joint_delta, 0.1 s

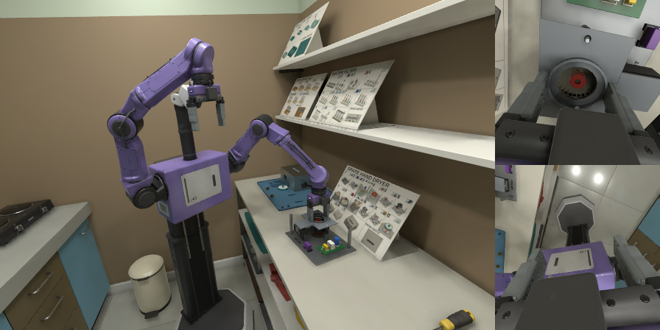R joints 169 8 52 60 60 -164 118, 351 -74 598, 0 0 -100, 0 -100 0, 94. L joints 139 0 -18 99 30 -50 -37, 507 364 107, 0 1 -100, -40 -92 -1, 78. Torso joints 785. Base. Camera 975 -497 682, -70 65 -30, 70 71 -8

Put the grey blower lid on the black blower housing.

R498500502500496503498500 L484500499496507512489490 B500500500
